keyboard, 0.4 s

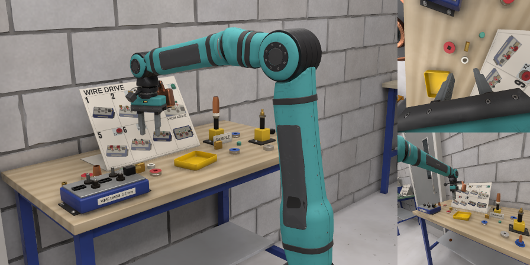R -174 387 1488, 1 100 0, -94 1 33, 44. Camera 517, -1 26 97, 100 3 0

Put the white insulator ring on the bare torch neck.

> a2 f44 w1 e7
